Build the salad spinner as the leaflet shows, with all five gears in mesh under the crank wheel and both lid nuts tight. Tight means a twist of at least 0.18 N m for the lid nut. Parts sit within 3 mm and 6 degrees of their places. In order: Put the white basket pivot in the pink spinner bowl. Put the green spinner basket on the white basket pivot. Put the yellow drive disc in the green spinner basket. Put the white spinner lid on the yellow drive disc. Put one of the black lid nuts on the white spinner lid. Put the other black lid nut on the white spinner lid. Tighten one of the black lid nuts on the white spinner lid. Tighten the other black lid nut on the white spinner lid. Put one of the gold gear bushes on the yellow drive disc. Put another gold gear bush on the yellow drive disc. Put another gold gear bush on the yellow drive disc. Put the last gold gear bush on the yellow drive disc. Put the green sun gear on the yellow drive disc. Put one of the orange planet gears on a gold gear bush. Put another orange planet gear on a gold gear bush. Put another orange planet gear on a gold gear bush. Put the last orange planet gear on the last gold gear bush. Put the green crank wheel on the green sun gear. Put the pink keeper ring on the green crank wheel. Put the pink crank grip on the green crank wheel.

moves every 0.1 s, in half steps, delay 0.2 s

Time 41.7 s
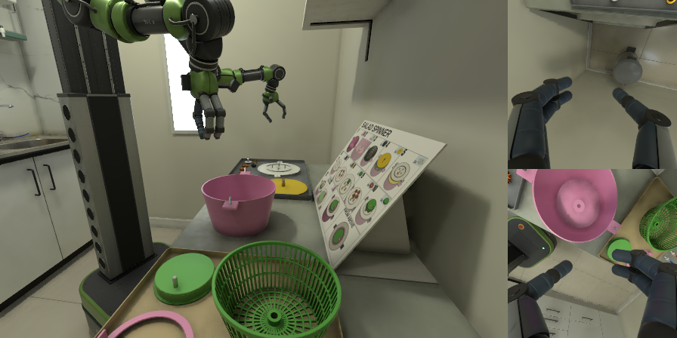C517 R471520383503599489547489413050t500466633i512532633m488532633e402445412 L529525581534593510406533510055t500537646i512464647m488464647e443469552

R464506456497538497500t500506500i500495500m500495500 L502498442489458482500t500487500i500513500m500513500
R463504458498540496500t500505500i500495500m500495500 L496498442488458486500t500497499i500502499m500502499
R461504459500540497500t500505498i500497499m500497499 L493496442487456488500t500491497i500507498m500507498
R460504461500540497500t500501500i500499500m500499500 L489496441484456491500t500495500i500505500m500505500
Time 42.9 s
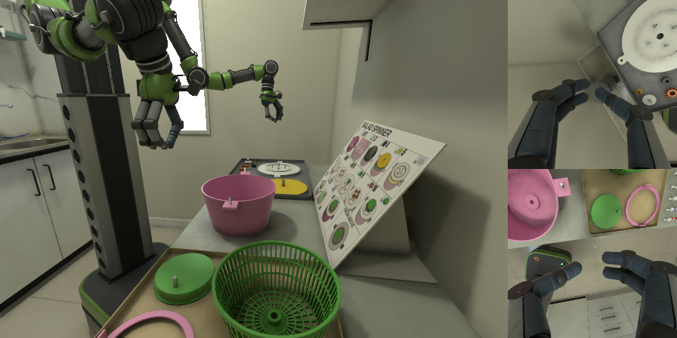C517 R453523364499599487481487403026t500478630i512521631m488521631e383460407 L525524552536591519433540437010t500514644i512486646m488486646e432476543

R451496482506538497500 L450492430478460512500
R453494484507538495500 L446492429478462515500
R450494487507538495500 L443490429478462518500
R453492489508538497500 L439490428478464521500
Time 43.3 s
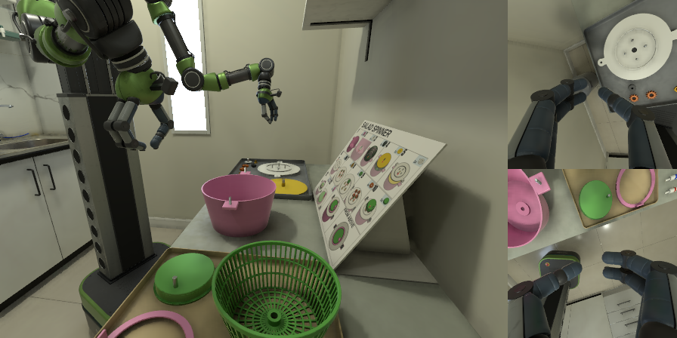C517 R445522360498600491460491409026t500478630i512521631m488521631e376464408 L518524540527595516448528419015t500517645i512484647m488484647e427478541

R451490491508538497500 L436488428478464524500
R452490494508538497500 L433486428477466525500
R457490496508534497500 L439484436481470524500
R466492499507526498500 L447486449484478521500
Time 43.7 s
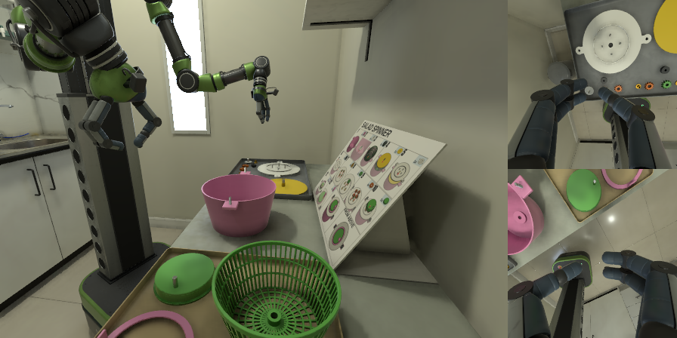C517 R438521358499600496441496419026t500478630i512521631m488521631e369469409 L508522528512599509465512407016t500517645i512484647m488484647e422480539

R476494500506518497500 L463488463489486515500
R486496501 L479492481492492509500
L491496492
R496498502500502500500 L496500499499498501500
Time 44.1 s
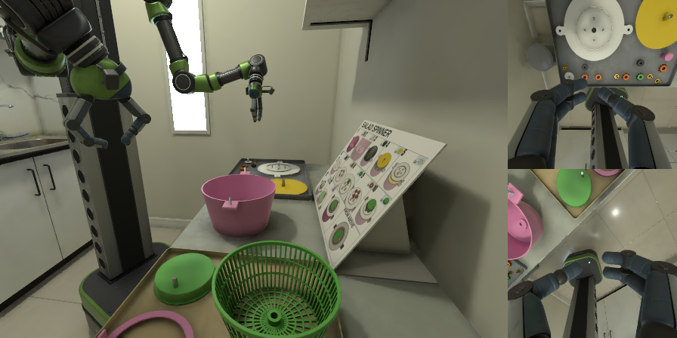C517 R432520358500600500430500429026t500478630i512521631m488521631e364472411 L499520519501600501476501403016t500517645i512484647m488484647e418481538

hold
hold
hold
hold
hold
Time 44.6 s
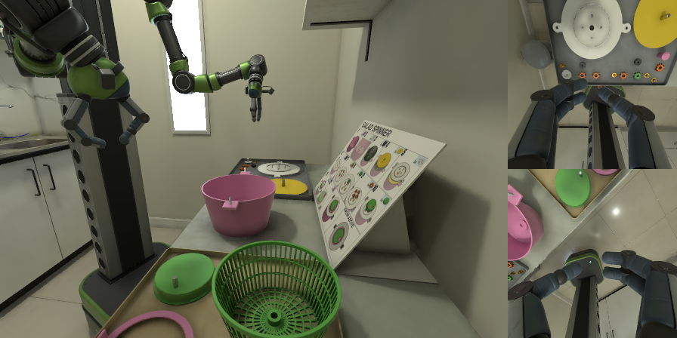C517 R432520358500600500429500430026t500478630i512521631m488521631e363472411 L499520519500600500477500403016t500517645i512484647m488484647e418481538

L496498502
R496498502
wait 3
R499498501
L499498501 B502497502
B507490509
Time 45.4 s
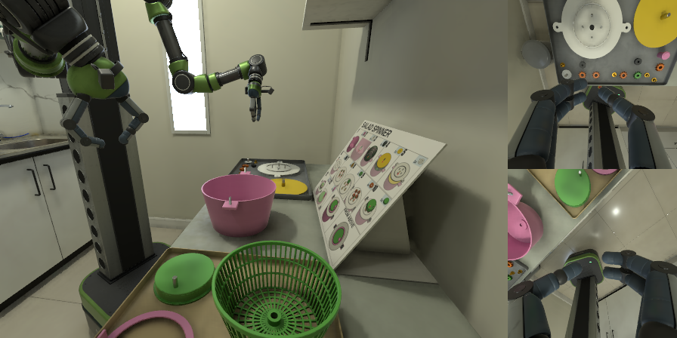C517 R432520358500600500429500430026t500478630i512521631m488521631e363472411 L499520519500600500477500403016t500517645i512484647m488484647e418481538

B514479517
B521469525
B527462532
B531456538
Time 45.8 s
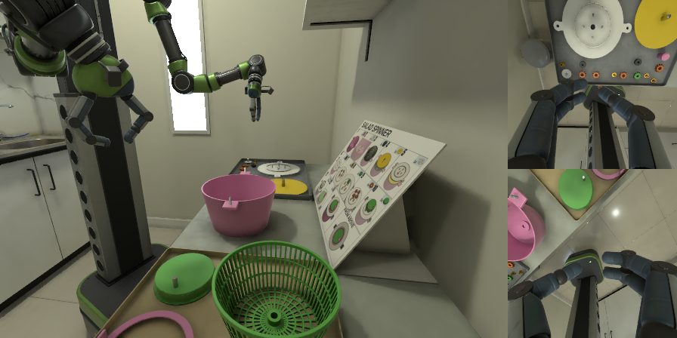C517 R436519356500600499431499428026t500478630i512521631m488521631e366472406 L498520519500600500480500402016t500517645i512484647m488484647e417481534

B534451541
B536448544
B537448544
B536450543
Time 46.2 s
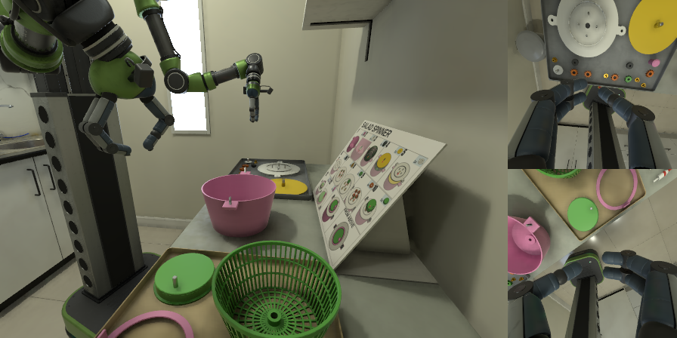C517 R453520342500600500439500421026t500478630i512521631m488521631e378472386 L497520511500600500491500400016t500517645i512484647m488484647e414481519

B533454539
B528460534
B523467528
B517475521
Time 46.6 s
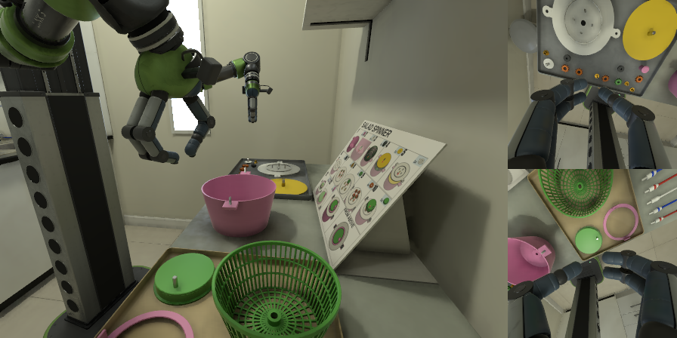C517 R474520330500600500450500413026t500478630i512521631m488521631e394472364 L496520503500600500504500400016t500517645i512484647m488484647e413481501

B510485513
hold
hold
hold
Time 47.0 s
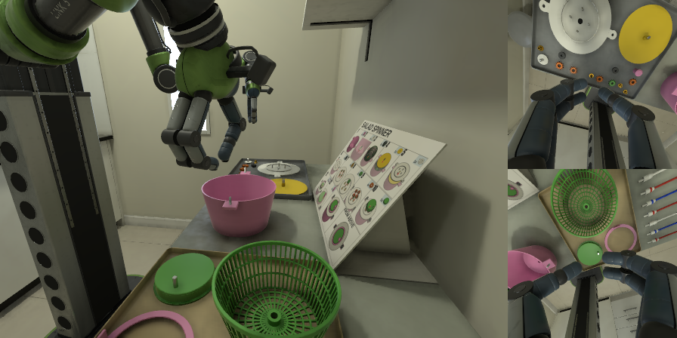C517 R486520325500600500456500410026t500478630i512521631m488521631e403472354 L497520499500600501510501401016t500517645i512484647m488484647e414481491

hold
hold
hold
hold
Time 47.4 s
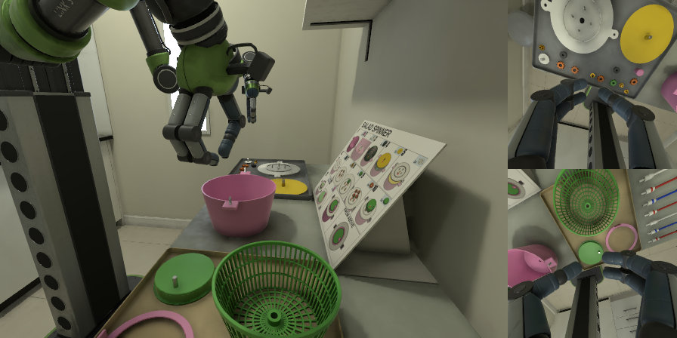C517 R486519327500600500456500410026t500478630i512521631m488521631e404472354 L496520501500600500510500401016t500517645i512484647m488484647e414481491

hold
hold
hold
R499502501 L499504501
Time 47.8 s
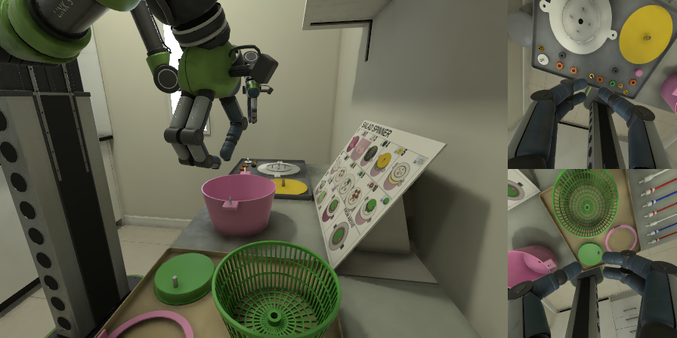C517 R486520326500600500456500410026t500478630i512521631m488521631e404472354 L497520499500600500510500401016t500517645i512484647m488484647e414481491

R500516500e504514498 L500516500e504516501
R499532499e504532498 L499530499e504532501
R499548499e503546500 L499548499e503548500
R497560500e501552499 L497560500e500552500
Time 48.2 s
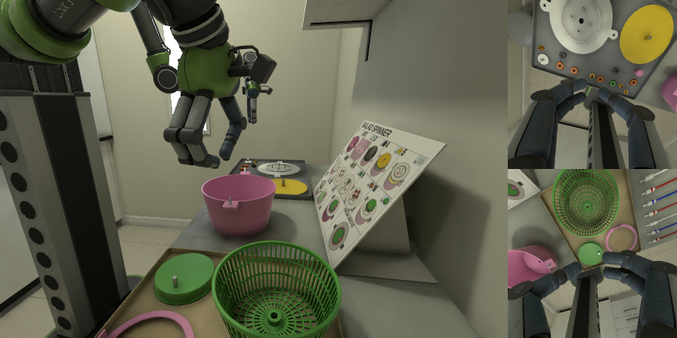C517 R486520326500600500456500410026t500478630i512521631m488521631e404472354 L496521500500600500510500401016t500517645i512484647m488484647e414481491

R497562500e501552499 L497564500e500554500
R497560500e501552499 L497560500e500554500
R497554500e503552500 L497554500e503554500
R497550500e503552500 L497550500e503554500
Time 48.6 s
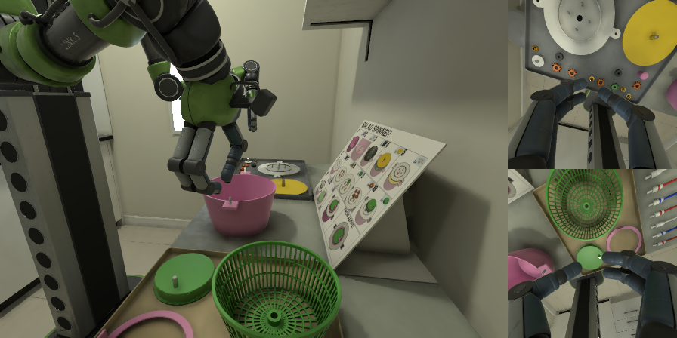C517 R486530326500600500456500410026t500478630i512521631m488521631e404481354 L497530500500600500510500401016t500517645i512484647m488484647e414489491

R499552501e503552500 L497552500e503554500
R499552501e503552500 L499552501e503554500
R499552501e503552500 L499552501e504554501
R497552500e503552500 L500552500e503554500
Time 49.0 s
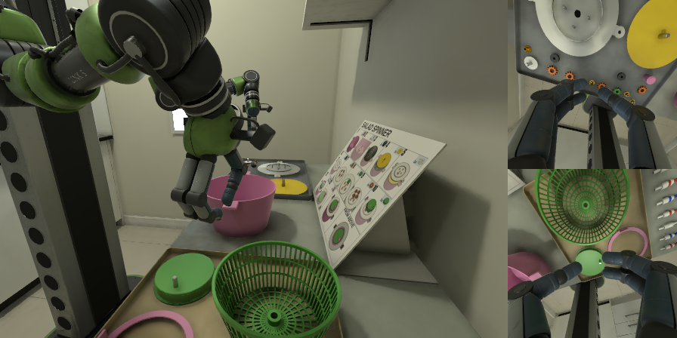C517 R486539326500600500456500410026t500478630i512521631m488521631e404490354 L496539500500600500510500401016t500517645i512484647m488484647e414498491

R497548500e504552498 L499548499e503554500
R497538500e504550498 L499538499e504552501
Re504534498 Le504536501
hold
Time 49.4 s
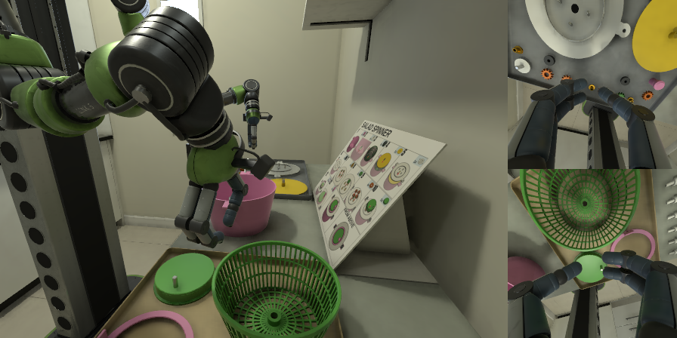C517 R486548326500600500456500410026t500478630i512521631m488521631e404499354 L497548500500600500510500401016t500517645i512484647m488484647e414507491

hold
hold
R506498497500506500500 L497500500500494500500
R517496494500514500500 L496502507500486500500
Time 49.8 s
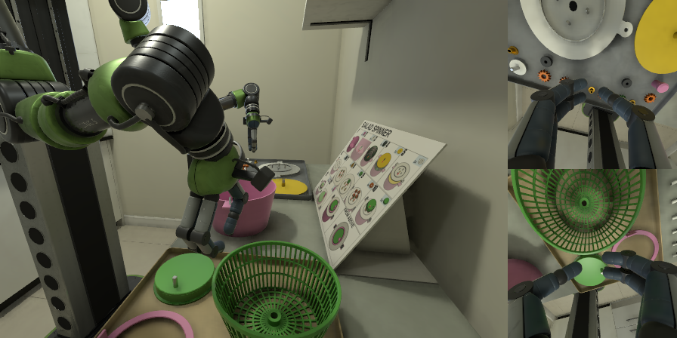C517 R486550326500600500456500410026t500478630i512521631m488521631e404503354 L497551500500600500510500401016t500517645i512484647m488484647e414512491

R529490489500526500500 L493508534501480501500
R540486485500534500500 L488516567503478500500
R549482482500540500500 L485524597506476500500
R552482482499542499500 L480528614507476501500
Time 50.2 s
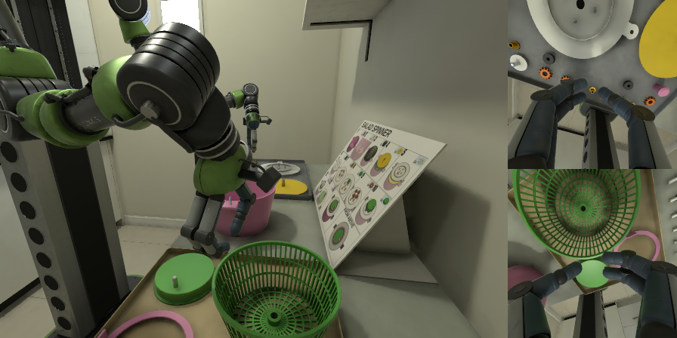C517 R489550325500600500448500415026t500478630i512521631m488521631e405502353 L496552503499600501518501402016t500517645i512484647m488484647e413512491

R553484481500544497500 L480530623507474501500
R553488481500544497500 L478530626507472501500
R550502481499542499500 L478530626506468503500
R547522484500540500500 L479530621507468504500
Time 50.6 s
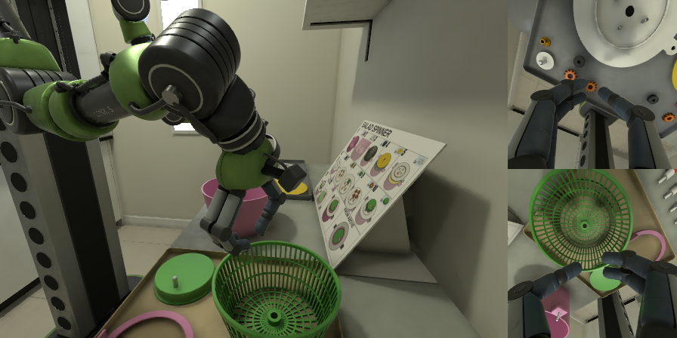C517 R498547322500600500429500430026t500478630i512521631m488521631e410499351 L493556521499600504532504405016t500517645i512484647m488484647e413512495

R533546487499528499500 L484536607506470503500
R520564493499518499500 L484542586506476503500
R507574495 L488542554
R500576497 L493538526503492500500
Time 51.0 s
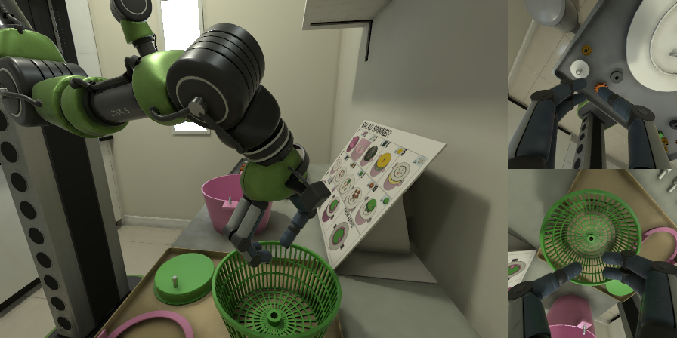C517 R506552319499600500416500446026t500478630i512521631m488521631e414496350 L491562541496600506548507412016t500517645i512484647m488484647e414510501

R497570497 L496526510
R496560499
R497548500
R497538500 L499500499
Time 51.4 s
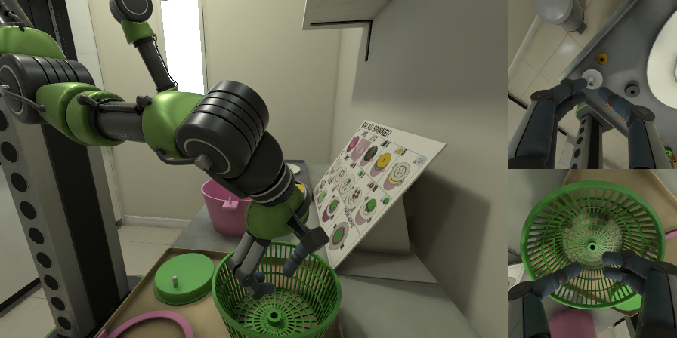C517 R506564319500600499415499448026t500478630i512521631m488521631e416495350 L489568546495600507552508415016t500517645i512484647m488484647e415510503

R497526500
R497514500
hold
hold
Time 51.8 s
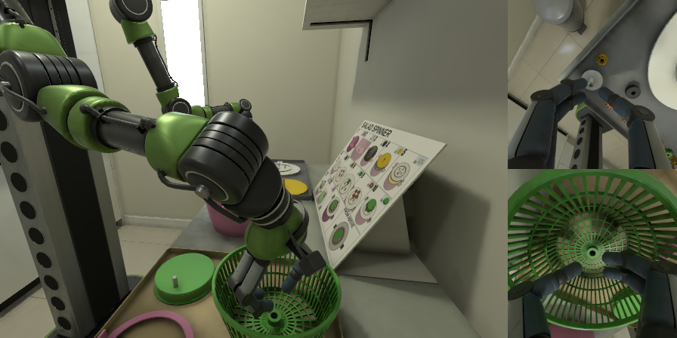C517 R506570319500600499415499448026t500478630i512521631m488521631e417494349 L490569546495600507552508415016t500517645i512484647m488484647e415510503

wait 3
R497514500 L497516500
R499528501 L500532500
R499542501 L500538500
R499546501 L500532500
